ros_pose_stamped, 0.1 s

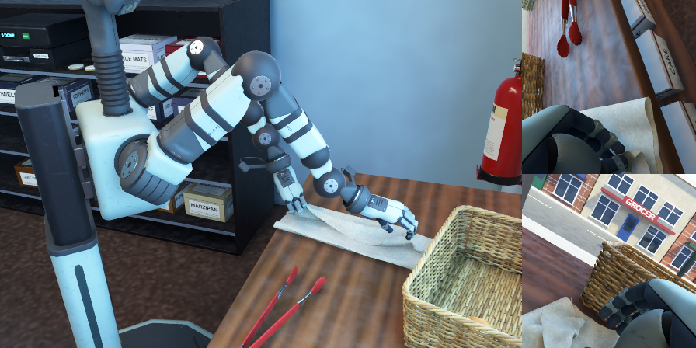R 570 -405 69, 47 -3 -88, 53 -79 31, 33, tips 13 16 104, 18 62 105, 3 62 105, -10 63 102. L 427 -168 34, 37 16 -92, 11 97 21, 0, tips 13 -35 103, 18 -47 105, 3 -46 105, -11 -42 102. Camera -61 -1083 673, 36 81 -46, 91 -42 -4
right_pose: {position: {x: 0.5704, y: -0.4053, z: 0.0692}, orientation: {x: 0.918, y: 0.311, z: 0.225, w: 0.095}}
right_gripper: {position: 0.0329}
right_thumb: {thumb_x: 0.0125, thumb_y: 0.0164, thumb_z: 0.1044}
right_index: {index_x: 0.0177, index_y: 0.0620, index_z: 0.1053}
right_middle: {middle_x: 0.0035, middle_y: 0.0620, middle_z: 0.1050}
right_ring: {ring_x: -0.0103, ring_y: 0.0627, ring_z: 0.1023}
left_pose: {position: {x: 0.4269, y: -0.1683, z: 0.0339}, orientation: {x: 0.073, y: 0.976, z: 0.096, w: 0.181}}
left_gripper: {position: 0.0000}
left_thumb: {thumb_x: 0.0133, thumb_y: -0.0352, thumb_z: 0.1029}
left_index: {index_x: 0.0181, index_y: -0.0468, index_z: 0.1045}
left_middle: {middle_x: 0.0032, middle_y: -0.0462, middle_z: 0.1047}
left_ring: {ring_x: -0.0106, ring_y: -0.0423, ring_z: 0.1024}

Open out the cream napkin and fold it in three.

right_pose: {position: {x: 0.5800, y: -0.3987, z: 0.0669}, orientation: {x: 0.941, y: 0.238, z: 0.202, w: 0.132}}
right_gripper: {position: 0.0332}
right_thumb: {thumb_x: 0.0127, thumb_y: 0.0166, thumb_z: 0.1044}
right_index: {index_x: 0.0176, index_y: 0.0620, index_z: 0.1052}
right_middle: {middle_x: 0.0035, middle_y: 0.0620, middle_z: 0.1049}
right_ring: {ring_x: -0.0103, ring_y: 0.0628, ring_z: 0.1022}
left_pose: {position: {x: 0.4264, y: -0.1694, z: 0.0340}, orientation: {x: 0.073, y: 0.976, z: 0.097, w: 0.181}}
left_thumb: {thumb_x: 0.0142, thumb_y: -0.0418, thumb_z: 0.1007}
left_index: {index_x: 0.0173, index_y: -0.0422, index_z: 0.1031}
left_middle: {middle_x: 0.0034, middle_y: -0.0450, middle_z: 0.1033}
left_ring: {ring_x: -0.0105, ring_y: -0.0430, ring_z: 0.1023}
